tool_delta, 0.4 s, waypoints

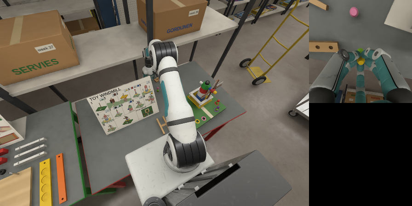R -42 797 767, -1 100 0, -98 -1 19, 13, tips 0 -13 147, 14 -4 146, 9 12 147, -9 12 147, -13 -4 146. Base. Camera 888, 0 83 55, 100 0 0

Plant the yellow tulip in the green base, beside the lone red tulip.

R559430468494503511487t500510494i489504494m492488492r508489492l511504493 B500500500
